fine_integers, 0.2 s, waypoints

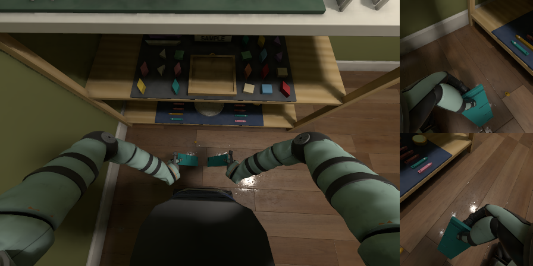R 401 -129 230, 30 54 -79, 2 -83 -56, 1, tips 13 32 105, 19 45 105, 3 46 105. L 397 135 232, 37 -52 -77, -1 -83 55, 1, tips 14 -32 104, 18 -45 105, 5 -46 105. Base. Camera 331 3 1016, 28 3 -96, 3 -100 -2
40070,-12931,23009,-25219,887,-4005,113,1341,3190,10458,1878,4538,10538,317,4587,10527,39725,13517,23205,25110,1293,4911,95,1351,-3167,10449,1811,-4494,10514,454,-4552,10460,0,0,0

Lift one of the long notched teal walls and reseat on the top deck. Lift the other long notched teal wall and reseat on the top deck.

39919,-13029,21793,-25225,892,-4002,0,1505,4639,9908,1754,3723,10218,341,4047,10284,39656,13693,21904,25044,1310,4879,0,1497,-4650,9911,1663,-3611,10124,440,-4037,10213,-5,0,0
